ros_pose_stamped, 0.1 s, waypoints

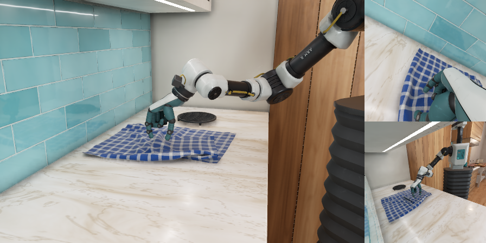R 446 -495 76, 13 11 -99, 61 -79 -1, 25, tips 15 19 124, 15 75 126, 6 44 74, -10 40 66, -22 39 59. Camera 825 321 376, -47 -84 -27, -87 49 0
pose: {position: {x: 0.4455, y: -0.4948, z: 0.0757}, orientation: {x: -0.942, y: -0.323, z: -0.080, w: 0.030}}
gripper: {position: 0.0251}
thumb: {thumb_x: 0.0149, thumb_y: 0.0192, thumb_z: 0.1242}
index: {index_x: 0.0152, index_y: 0.0746, index_z: 0.1255}
middle: {middle_x: 0.0064, middle_y: 0.0439, middle_z: 0.0743}
ring: {ring_x: -0.0100, ring_y: 0.0401, ring_z: 0.0661}
little: {little_x: -0.0216, little_y: 0.0389, little_z: 0.0594}

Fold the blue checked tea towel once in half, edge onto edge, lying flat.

pose: {position: {x: 0.4425, y: -0.5038, z: 0.0538}, orientation: {x: -0.942, y: -0.327, z: -0.076, w: 0.033}}
gripper: {position: 0.0243}
thumb: {thumb_x: 0.0152, thumb_y: 0.0196, thumb_z: 0.1247}
index: {index_x: 0.0149, index_y: 0.0749, index_z: 0.1249}
middle: {middle_x: 0.0064, middle_y: 0.0440, middle_z: 0.0746}
ring: {ring_x: -0.0099, ring_y: 0.0402, ring_z: 0.0655}
little: {little_x: -0.0209, little_y: 0.0395, little_z: 0.0594}
